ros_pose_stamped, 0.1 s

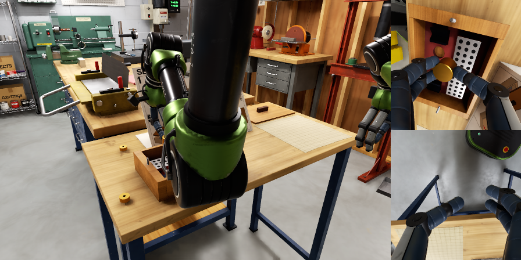R 412 -224 130, 0 0 -100, -50 87 0, 31, tips 0 3 139, 12 51 147, -12 51 147. L 466 335 117, -18 -13 -97, 78 59 -23, 20, tips 0 4 142, 12 -32 148, -12 -34 148. Base. Camera -178 260 427, 91 -2 -41, -2 -100 0
right_pose: {position: {x: 0.4119, y: -0.2238, z: 0.1297}, orientation: {x: -0.257, y: 0.966, z: 0.000, w: 0.000}}
right_gripper: {position: 0.0313}
right_thumb: {thumb_x: 0.0000, thumb_y: 0.0028, thumb_z: 0.1395}
right_index: {index_x: 0.0115, index_y: 0.0512, index_z: 0.1466}
right_middle: {middle_x: -0.0115, middle_y: 0.0513, middle_z: 0.1466}
left_pose: {position: {x: 0.4655, y: 0.3350, z: 0.1165}, orientation: {x: -0.444, y: -0.889, z: 0.100, w: 0.053}}
left_gripper: {position: 0.0196}
left_thumb: {thumb_x: 0.0000, thumb_y: 0.0037, thumb_z: 0.1423}
left_index: {index_x: 0.0115, index_y: -0.0323, index_z: 0.1479}
left_middle: {middle_x: -0.0115, middle_y: -0.0337, middle_z: 0.1482}
base: {forward: 0.0000, left: 0.0000, turn_left: 0.000}

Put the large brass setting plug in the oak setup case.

right_pose: {position: {x: 0.4121, y: -0.2239, z: 0.1297}, orientation: {x: -0.257, y: 0.966, z: 0.000, w: 0.000}}
right_gripper: {position: 0.0310}
right_thumb: {thumb_x: 0.0000, thumb_y: 0.0033, thumb_z: 0.1389}
right_index: {index_x: 0.0115, index_y: 0.0512, index_z: 0.1467}
right_middle: {middle_x: -0.0115, middle_y: 0.0519, middle_z: 0.1462}
left_pose: {position: {x: 0.4383, y: 0.3024, z: 0.0831}, orientation: {x: -0.485, y: -0.864, z: 0.115, w: 0.064}}
left_gripper: {position: 0.0048}
left_thumb: {thumb_x: 0.0000, thumb_y: -0.0175, thumb_z: 0.1289}
left_index: {index_x: 0.0115, index_y: -0.0125, index_z: 0.1435}
left_middle: {middle_x: -0.0115, middle_y: -0.0132, middle_z: 0.1436}
base: {forward: 0.0000, left: -0.0002, turn_left: 0.000}
